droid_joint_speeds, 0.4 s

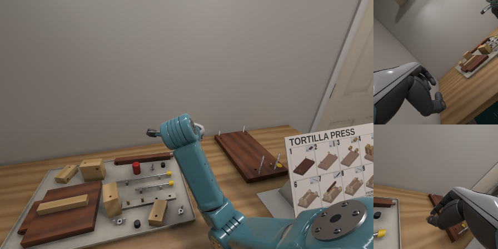R joints 36 13 2 123 -38 -115 44, 476 -422 157, 23 -21 -95, 25 -93 26, 0, tips 15 35 124, 16 54 126, 6 45 64. L joints 2 47 42 130 86 -74 -14, 419 361 223, 43 -25 -87, -75 43 -50, 12, tips 18 -28 106, 18 -66 107, 7 -43 74. Torso joints 293. Base. Head -44 29. Camera 139 -63 515, 63 -62 -48, -70 -71 0

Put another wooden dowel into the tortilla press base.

[0.15, -0.04, 0.80, -0.37, -0.44, 0.01, -0.15, 1.00, 0.000, 0.000, 0.000, 0.000, 0.000, 0.000, 0.000, 0.000, 0.000, 0.00, 0.00, 0.00, 0.00, 0.00, 0.00, 0.00, 0.88, 0.000, 0.000, 0.000, 0.000, 0.000, 0.000, 0.000, 0.000, 0.000, 0.000, 0.000, 0.000, 0.000, 0.00, 0.00]
